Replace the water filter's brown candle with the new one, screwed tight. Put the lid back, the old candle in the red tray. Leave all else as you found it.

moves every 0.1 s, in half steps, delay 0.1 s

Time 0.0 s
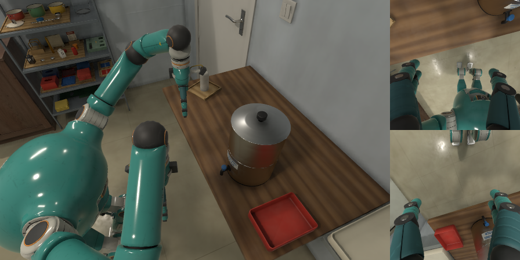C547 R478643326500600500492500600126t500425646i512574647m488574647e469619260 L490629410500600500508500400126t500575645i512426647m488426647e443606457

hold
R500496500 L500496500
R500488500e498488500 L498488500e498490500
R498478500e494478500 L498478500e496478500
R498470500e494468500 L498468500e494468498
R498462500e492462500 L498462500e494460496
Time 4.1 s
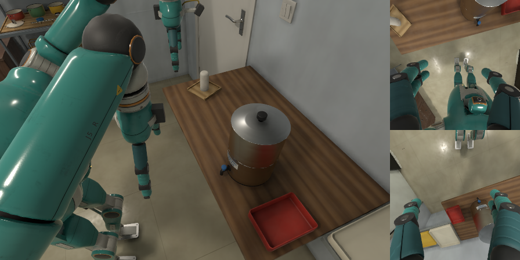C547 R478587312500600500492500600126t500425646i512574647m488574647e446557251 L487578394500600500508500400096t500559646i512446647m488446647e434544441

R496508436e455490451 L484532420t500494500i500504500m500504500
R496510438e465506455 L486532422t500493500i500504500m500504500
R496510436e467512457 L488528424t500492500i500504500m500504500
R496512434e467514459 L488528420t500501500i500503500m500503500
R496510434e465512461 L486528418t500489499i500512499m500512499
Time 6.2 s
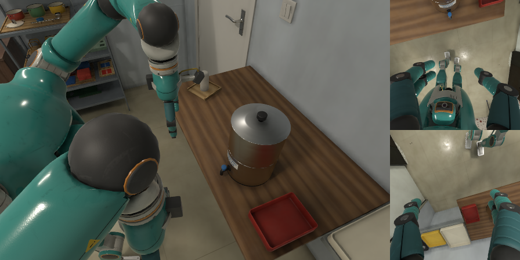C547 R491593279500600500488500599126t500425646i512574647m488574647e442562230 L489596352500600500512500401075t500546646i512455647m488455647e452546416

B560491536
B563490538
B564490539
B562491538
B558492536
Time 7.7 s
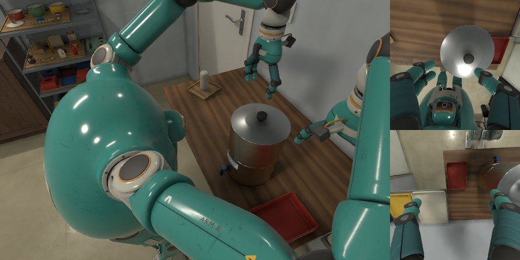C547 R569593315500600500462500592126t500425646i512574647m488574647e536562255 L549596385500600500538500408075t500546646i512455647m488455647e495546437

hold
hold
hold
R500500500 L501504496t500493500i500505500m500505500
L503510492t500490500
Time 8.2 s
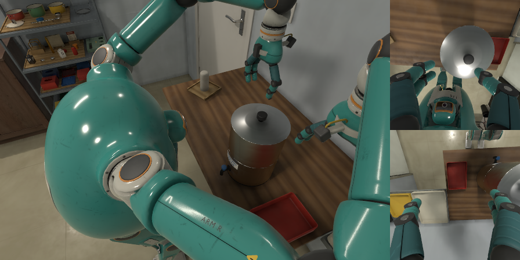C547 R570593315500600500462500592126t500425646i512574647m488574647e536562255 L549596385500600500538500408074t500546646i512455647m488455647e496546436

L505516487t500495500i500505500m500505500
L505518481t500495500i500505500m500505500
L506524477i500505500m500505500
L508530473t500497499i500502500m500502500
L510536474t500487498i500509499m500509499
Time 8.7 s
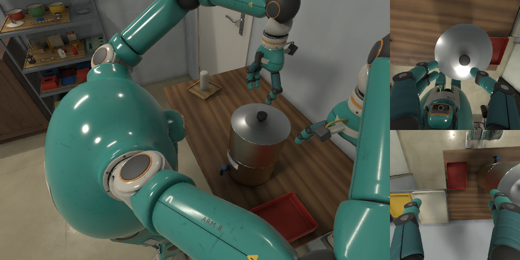C547 R570594315500600500462500592126t500425646i512574647m488574647e536562255 L551601380500600500538500408058t500537646i512462647m488462647e499549433

L510540478t500496499i500503500m500503500
L506542483t500502500i500501500m500501500
L503542486
L500536494t500505501
L498528499
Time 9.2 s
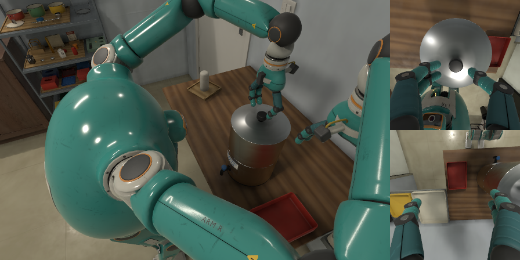C547 R570594315500600500462500592126t500425646i512574647m488574647e536562255 L553613375500600500538500408053t500535645i512465646m488465646e502553431

L497522501
L499516502
L499508502
L500502500
hold
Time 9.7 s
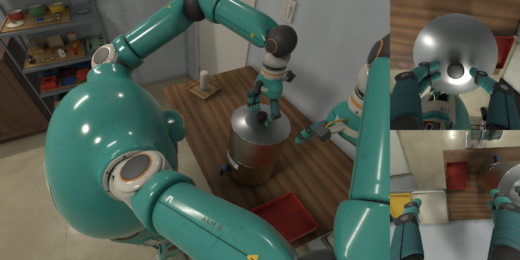C547 R570594315500600500462500592126t500425646i512574647m488574647e536562255 L552617375500600500538500408055t500537646i512465646m488465646e503555432

hold
L500498500t500496500i500504500m500504500
Lt500495500i500505500m500505500
L500498500t500495500
Lt500495500i500505500m500505500
Lt500495500i500505500m500505500
Lt500495500i500505500m500505500
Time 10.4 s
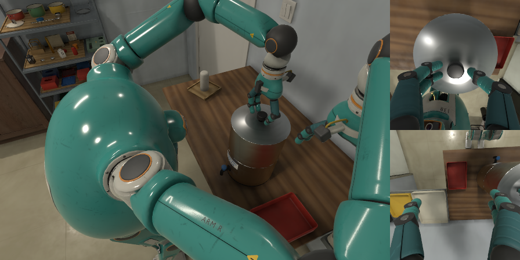C547 R570594315500600500462500592126t500425646i512574647m488574647e536562255 L552617375500600500538500408045t500532646i512470646m488470646e503555432

Lt500494500i500505500m500505500
Lt500494500i500505500m500505500
Lt500494500i500505500m500505500
Lt500494500i500505500m500505500
Lt500500499i500505500m500505500
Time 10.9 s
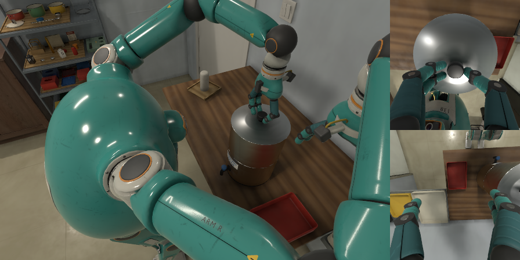C547 R570594315500600500462500592126t500425646i512574647m488574647e536562255 L552617375500600500538500408028t500523646i512478646m488478646e503555432

Li500505500m500505500
Li500499500m500505500
Li500499500m500505500
L500500500m500505500
Lt500494498i500507498m500504498
Lt500488497i500511497m500508497
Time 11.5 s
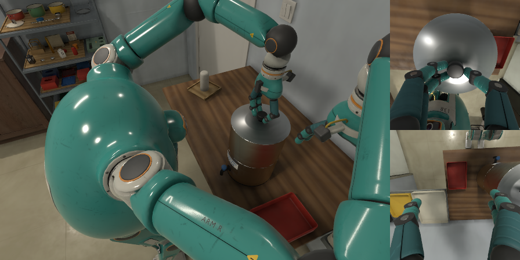C547 R570594315500600500462500592126t500425646i512574647m488574647e536562255 L552617376500600500538500408025t500524645i512479647m488484647e503555432

Lt500490497i500509497m500506497
Lt500489497i500508498m500507498
Lt500488496i500510497m500508497
Lt500487495i500511496m500509496
Lt500486495i500512496m500510496
hold
L500496500m500509497
L501492498
L501486498
L499482497
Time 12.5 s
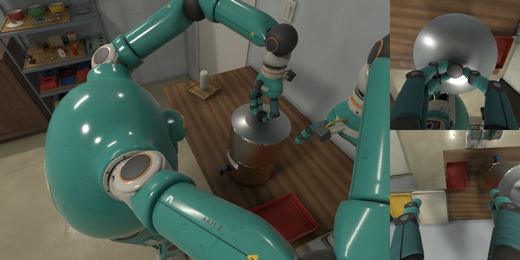C547 R570594315500600500462500592126t500425646i512574647m488574647e536562255 L552615375500600500538500408022t500522645i512481646m488485646e503554431

L499478497
L500474500t500485495i500513496m500510497
L500472500t500483494i500515495m500512496
L500472500t500481493i500516494m500513495
L500482500t500480492i500517494m500514494
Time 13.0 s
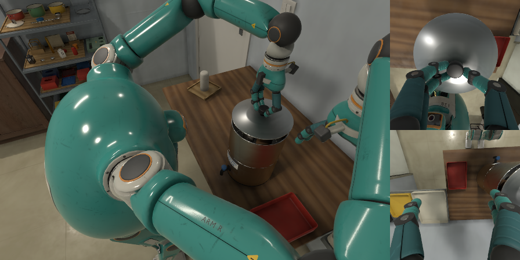C547 R570594315500600500462500592126t500425646i512574647m488574647e536562255 L552609375500600500538500408021t500521645i512481646m488485646e502552431

hold
hold
Rt500504500i500496500m500496500 L497500508
Rt500512500i500488500m500488500 L493498512
L491498520
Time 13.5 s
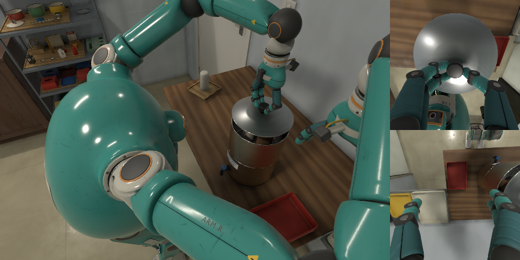C547 R570594315500600500462500592122t500430646i512569647m488569647e536562255 L552608377500600500538500408021t500521645i512481646m488486646e501551432

Rt500510499i500489499m500489499 L487498525e488490521
Rt500507499i500490499m500490499 L483498534
Rt500506500i500489500m500489500 L478498543
Rt500506500i500488500m500488500 L475496552
Rt500506500i500488500m500488500 L471496556
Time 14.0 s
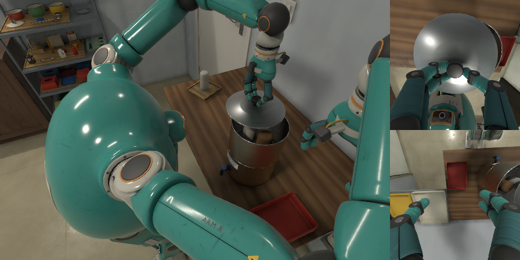C547 R570594315500600500462500592091t500443646i512551647m488551647e536563255 L547608387500600500538500408021t500521645i512481646m488486646e496550442

Rt500508500i500495500m500495500 L469496557
Rt500508500i500496500m500496500 L467498556
Rt500509500i500498500m500498500 L469498557
Rt500501500i500495500m500495500 L472498560e460496545
Rt500511500i500487499m500487499 L472498560
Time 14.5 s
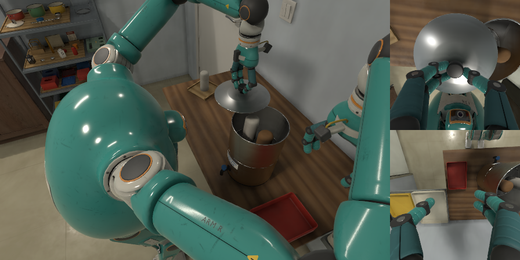C547 R570594315500600500462500592074t500453645i512544646m488544646e536563255 L539607401501600500538500408021t500521645i512481646m488486646e488550454

Rt500502500i500499500m500499500 L471496556
R499504504500498500500t500510500i500495500m500495500 L472496554
R498504510500496500500t500498500i500506501m500506501 L472494554
R496504518500492500500 L469494555
R494506523500490500500i500505500m500505500 L469496557
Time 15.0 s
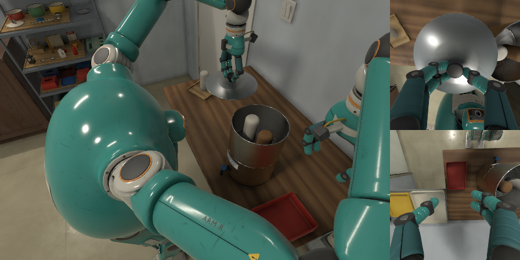C547 R570594317500600500459500591066t500458646i512541647m488541647e537562256 L530606418500600500538500408021t500521645i512481646m488486646e474551468

R492508529500486500500 L469498557
R490510533500484500500 L472504554e453504530
R490510533500484500500 L475518552
R490510533500484500500 L478532549
R490510533500484500500 L482546538i500518493m500513495
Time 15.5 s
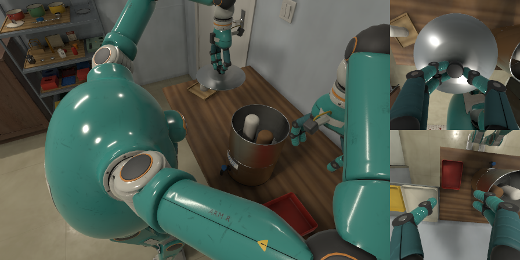C547 R567597326500600500446500584070t500456646i512543647m488543647e541563261 L523610433500600500538500408021t500521645i512481646m488486646e462554477

R490510535500484500500 L486556527
R488512534500484500500 L489560517
R488512534500484500500 L495560509
R492510535502486501500 L497560501
R493510538502484501500e512496526 L499560497e509516503
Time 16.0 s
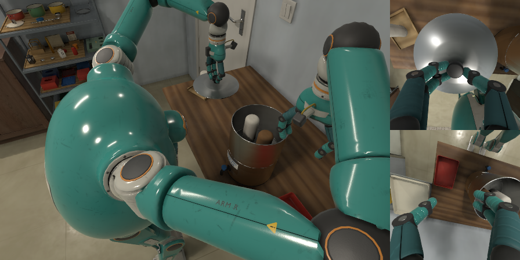C547 R564600336500600500434500575070t500456646i512543647m488543647e545563267 L520627438500600500538500408021t500521645i512481646m488486646e460561481

R493512538500484500500 L498560499e510514502
R492512535500484500500 L499558502
R490512535500484500500 L498564499
R490510535500484500500 L499564497
R492510533500484500500 L499564497
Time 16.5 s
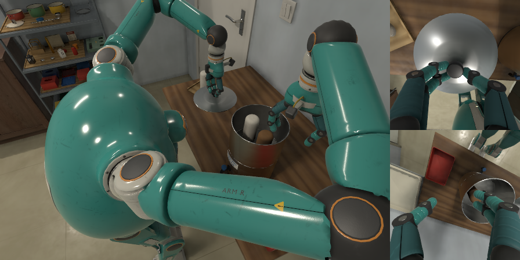C547 R562603345500600500424500565070t500456646i512543647m488543647e548563273 L520643437500600500538500408021t500521645i512481646m488486646e463565482

R494510534500484500500 L499564497
R493510531500484500500 L501564498
R494512530502484501500 L501564498e520524499
R493510531502484501500 L502562501
R490508535500484500500e506494530 L502558501
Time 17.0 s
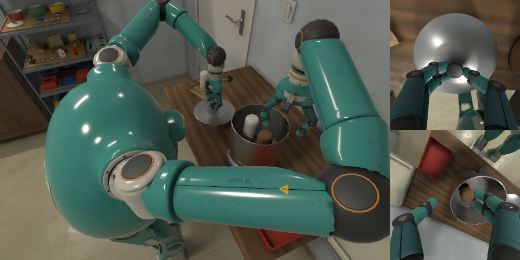C547 R560606354500600500415500553070t500456646i512543647m488543647e551564281 L520661437500600500538500408021t500521645i512481646m488486646e468573483

R490508535500484500500e506496530 L499554502
R490510533500486500500 L497548501
R492512529500488500500 L498540499
R493508525501488498500 L501532498
R494506517500490500500 L501524498
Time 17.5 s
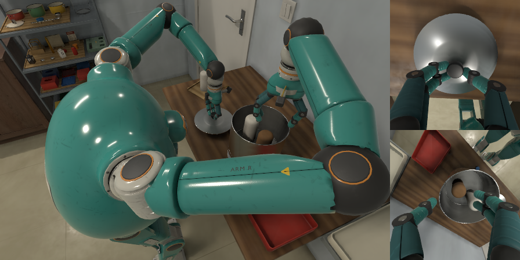C547 R557609363500600500408500539070t500456646i512543647m488543647e554565290 L520675437500600500538500408021t500521645i512481646m488486646e472582482

R496504511500494500500 L500516500
R497502508 L502506501
hold
hold
hold
L498502499
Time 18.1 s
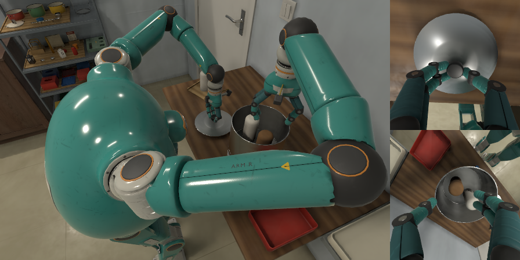C547 R557609365500600500407500537070t500456646i512543647m488543647e554565292 L520678437500600500538500408021t500521645i512481646m488486646e473583482

L498506499
L497506501
L499506502
hold
L499508502
hold
L497508501
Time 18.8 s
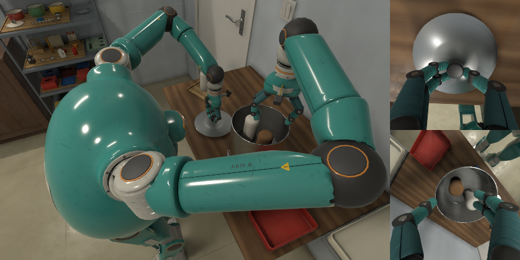C547 R557609365500600500407500537070t500456646i512543647m488543647e554565292 L520679437501600500538500408021t500521645i512481646m488486646e473584482

hold
R500500500
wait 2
L499510502t500485494i500514495m500509497
Lt500495498i500505498m500503499
Lt500501500i500499500m500499500
Lt500502500i500498500m500498500
Lt500503500i500497500m500497500
Lt500503500i500496500m500496500
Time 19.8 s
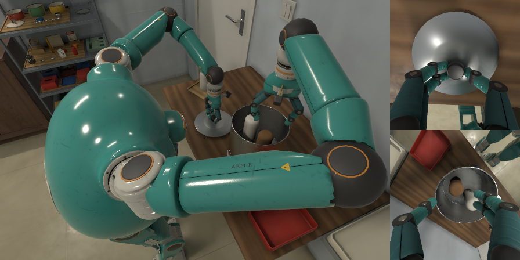C547 R557609365500600500407500537070t500456646i512543647m488543647e554565292 L520680437500600500538500408026t500525645i512479646m488484646e473585482

L500500500t500512500i500488500m500482500
Lt500515500i500487500m500482500
Lt500510500
Lt500503500i500494500m500493500
hold
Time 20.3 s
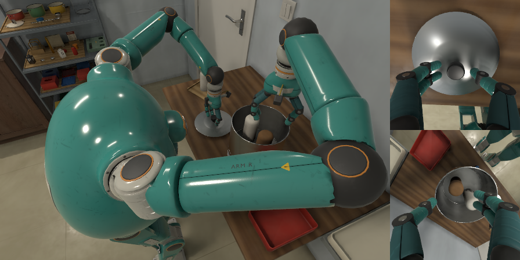C547 R557609365500600500407500537070t500456646i512543647m488543647e554565292 L520680437500600500538500408055t500538645i512466646m488466646e473585482

hold
R499502502500504500500t500504500i500496500m500496500 L500496500
R501502503500510500500t500505500i500495500m500495500 L500490500
R501504503500518500500i500495500m500495500 L501484503
R501506503500524500500t500505500i500495500m500495500 L501480503
R500506500500530500500i500497500m500497500 L501478503
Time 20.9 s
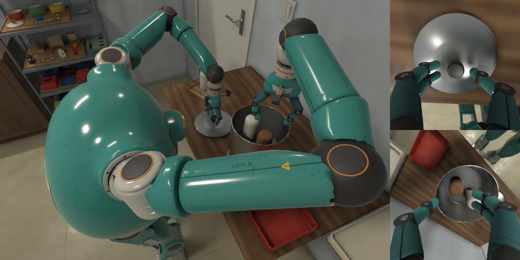C547 R557610365500600500411500546061t500460646i512539647m488539647e554565292 L520677437500600500538500408055t500537645i512465646m488465646e472583483

R500506500500534500500t500515497i500489498m500489498 L502476501
R499508502500536500500t500504500i500497500m500497500 L500472500
R499510502500536500500t500499500i500500501m500500501e496494499 L498468499e492476499
R499510502502536501500i500504501m500504501e496492499 L498468499
R499508502502536501500i500502500m500502500 L499468497
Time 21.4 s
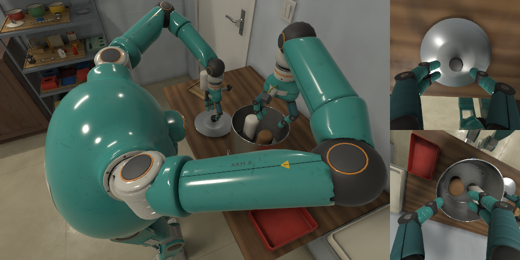C547 R557612366500600500431500572050t500467645i512534647m488534647e553564292 L520669438501600500538500408055t500537645i512465646m488465646e470578483

R501508503500536500500t500498500 L498470499
R501504503500536500500 L502466501
R499506504500536500500 L499468502
R499508504500536500500 L497468501
R501508503500536500500 L497468501
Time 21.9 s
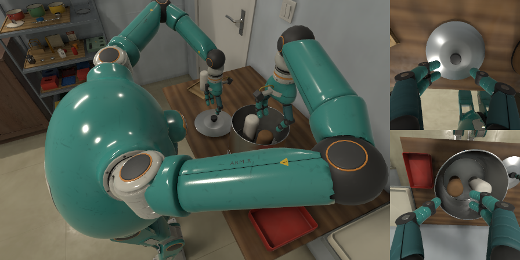C547 R557614366500600500460500592053t500464645i512535646m488535646e554564292 L520661438500600500538500408055t500537645i512465646m488465646e467574483

R502508501500536500500 L498470499
R500508500500536500500 L501470498
R500508500500536500500e496492499 L503468499
R500508500500536500500e496490499 L502468501
R499508502500536500500 L500470500
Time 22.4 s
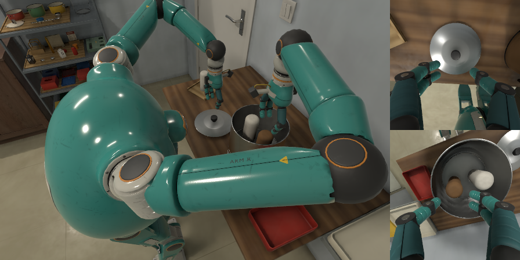C547 R557616367500600500494500600053t500464645i512535646m488535646e553562292 L520652438500600500538500408055t500537645i512465646m488465646e465570483

R499510502500536500500 L500476500
R499506502500536500500 L500476500e495484496
R502508501500536500500 L502484501
R503508499500536500500 L502490501
R501508498500536500500
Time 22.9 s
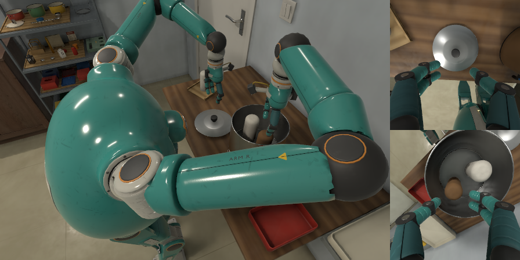C547 R557618367500600500529500596053t500464645i512535646m488535646e553562292 L520646438500600500538500408055t500537645i512465646m488465646e464567483

R498506499500536500500
R498506499500536500500 L500500500
R498506499500536500500
R500508500500536500500e496490501
R502508501500536500500
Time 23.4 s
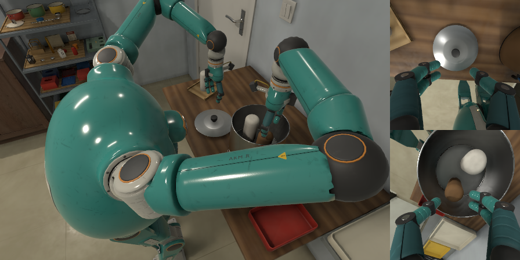C547 R557620367500600500557500582053t500464645i512535646m488535646e553562292 L520645438500600500538500408055t500537645i512465646m488465646e464567483

R499508502500536500500
R498510499500536500500
R499508497500536500500
R499508497500536500500
R500510500500536500500
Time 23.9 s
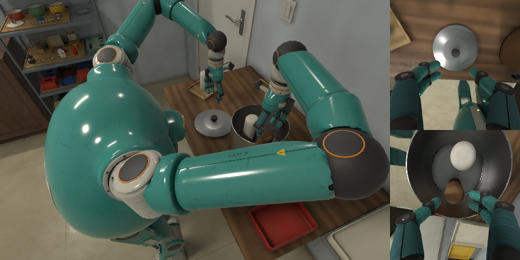C547 R557622367500600500584500555053t500464645i512535646m488535646e552560292 L520645438500600500538500408055t500537645i512465646m488465646e464567483

R500508500500536500500
R500508500500536500500
R500508500500536500500
R500506500500536500500e497492503
R500506500500536500500
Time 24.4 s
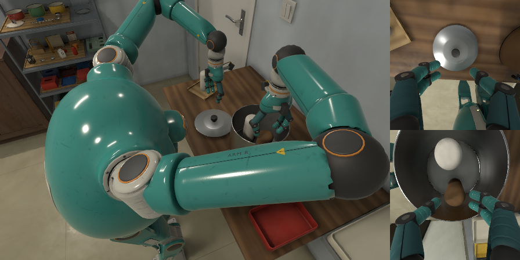C547 R557625367500600500597500526053t500464645i512535646m488535646e552560292 L520645438500600500538500408055t500537645i512465646m488465646e464567483

R499506502501530498500
R500506500500524500500
R500504500500520500500
R500504500500514500500
R498502499500506500500
